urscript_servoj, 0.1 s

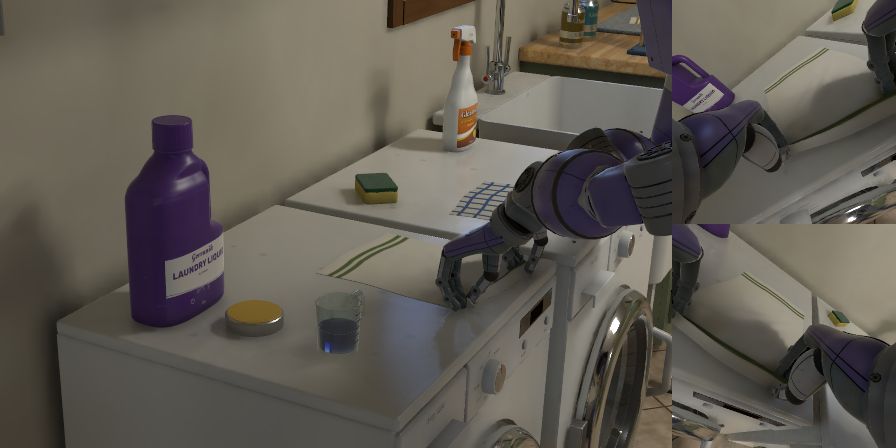R joints 1 30 -17 140 -17 -104 75, 296 -260 865, 2 -1 -100, 63 -78 2, 13, tips 14 25 124, 21 53 125, 4 53 125, -13 55 121. L joints 92 10 -107 95 -145 49 -117, 426 -145 864, 1 -3 -100, -69 72 -3, 0, tips 16 -46 120, 16 -58 124, 4 -53 122, -12 -55 122. Torso joints 482. Camera 1045 1272 1545, -26 -90 -35, -96 27 1
servoj([0.0097, 0.5234, -0.3019, 2.4499, -0.2985, -1.8096, 1.3118]) # right
rq_move(220) # right
set_thumb([0.014, 0.025, 0.124]) # right
set_index([0.021, 0.053, 0.125]) # right
set_middle([0.004, 0.053, 0.125]) # right
set_ring([-0.013, 0.055, 0.121]) # right
servoj([1.6069, 0.1698, -1.8686, 1.6627, -2.5331, 0.8499, -2.0392]) # left
rq_move(255) # left
set_thumb([0.016, -0.046, 0.120]) # left
set_index([0.016, -0.058, 0.124]) # left
set_middle([0.004, -0.053, 0.122]) # left
set_ring([-0.012, -0.055, 0.122]) # left
set_torso([0.482])

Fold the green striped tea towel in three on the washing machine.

servoj([0.0052, 0.5236, -0.3052, 2.4335, -0.2992, -1.7964, 1.3170]) # right
rq_move(231) # right
set_thumb([0.015, 0.025, 0.124]) # right
set_index([0.021, 0.048, 0.124]) # right
set_middle([0.004, 0.049, 0.125]) # right
set_ring([-0.013, 0.050, 0.121]) # right
servoj([1.6055, 0.1653, -1.8731, 1.6509, -2.5287, 0.8506, -2.0442]) # left
set_thumb([0.020, -0.073, 0.104]) # left
set_index([0.019, -0.035, 0.114]) # left
set_middle([0.005, -0.046, 0.119]) # left
set_ring([-0.012, -0.054, 0.122]) # left
